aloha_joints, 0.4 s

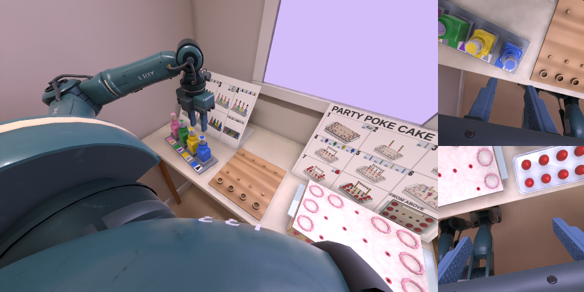R joints 96 87 -70 127 -73 111 -137, 300 -361 293, 0 0 -100, 0 -100 0, 110. L joints 63 77 -49 120 -88 105 -136, 364 350 222, 0 0 -100, 4 -100 0, 38. Torso joints 404. Base. Head 38 46. Camera 93 49 533, 55 43 -72, 62 -79 0
[1.097, 1.337, -0.864, 2.094, -1.543, 1.830, -2.379, 0.35, 1.681, 1.519, -1.220, 2.217, -1.275, 1.931, -2.388, 1.00, 0.404, 0.000, 0.000, 0.000, 0.664, 0.804]

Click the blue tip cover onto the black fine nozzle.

[1.120, 1.336, -0.845, 2.104, -1.512, 1.867, -2.362, 0.35, 1.681, 1.519, -1.220, 2.217, -1.275, 1.931, -2.388, 1.00, 0.404, 0.000, 0.000, 0.000, 0.662, 0.804]
